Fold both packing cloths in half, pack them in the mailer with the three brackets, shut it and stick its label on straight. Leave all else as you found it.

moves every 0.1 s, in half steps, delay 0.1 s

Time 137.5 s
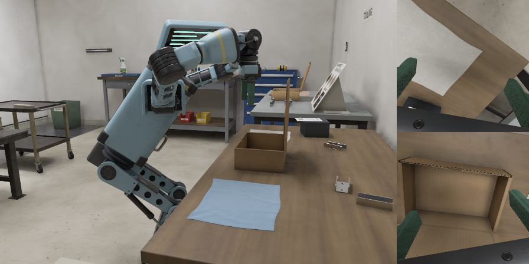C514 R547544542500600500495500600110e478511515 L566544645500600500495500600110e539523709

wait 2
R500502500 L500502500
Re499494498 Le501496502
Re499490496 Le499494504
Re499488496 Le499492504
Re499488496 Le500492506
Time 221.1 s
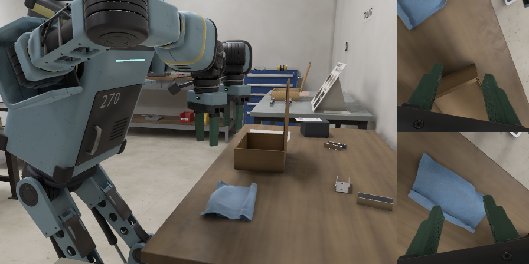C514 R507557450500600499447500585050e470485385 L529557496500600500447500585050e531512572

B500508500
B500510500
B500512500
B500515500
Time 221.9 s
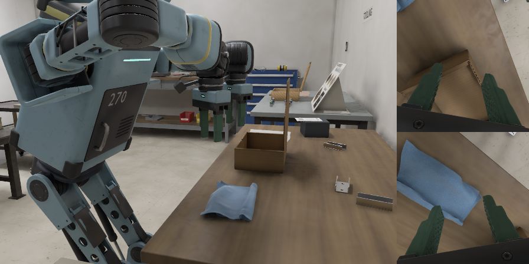C514 R511557461500600500447500585050e473485394 L532557507500600500447500585050e535512582

B500525500
B500527500
B500530500
B500532499
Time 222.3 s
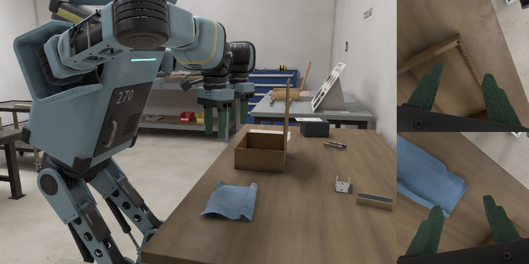C514 R514557471500600500447500585050e476485405 L536557517500600500447500585050e538512593

B500533499
B500534500
B500535500
B500536500
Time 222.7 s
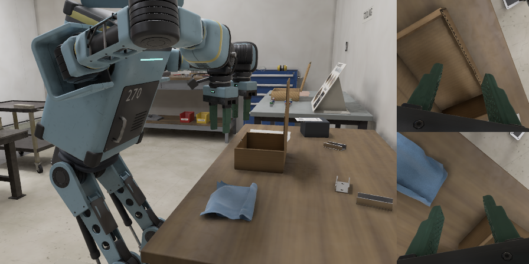C514 R518557485500600500447500585050e481485418 L540557531500600500447500585050e542512606

B500538500
B500539500
B500539500
B500539500
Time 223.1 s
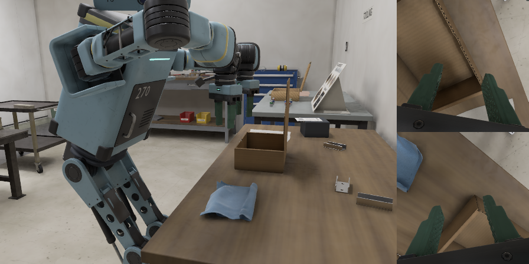C514 R524557501500600499447500585050e486485434 L545557547500600500447500585050e547512622

B500540500
B500540500
B500540500
B500540499
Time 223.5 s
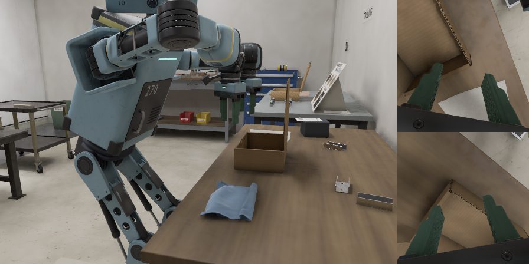C514 R529557517500600499447500585050e491485450 L551557563500600500447500585050e553512638

B500540499
B500540500
B500539500
B500538500
